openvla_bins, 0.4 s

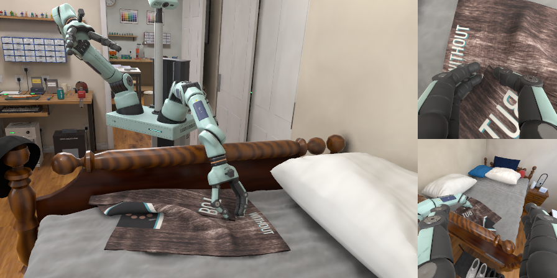R -431 -344 1175, 61 61 -50, -73 19 -66, 152, tips 0 -92 177, 15 91 178, -15 91 178. L 86 265 1133, 26 96 -6, -87 21 -45, 25, tips 0 23 177, 15 -24 179, -15 -24 179. Camera 1526, 5 -95 -32

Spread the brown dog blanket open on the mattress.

128 128 128 128 128 128 255 128 128 128 128 128 128 128 128 128 128 128 128 128 128 128 13 128 123 128 128 134 128 128 132 128
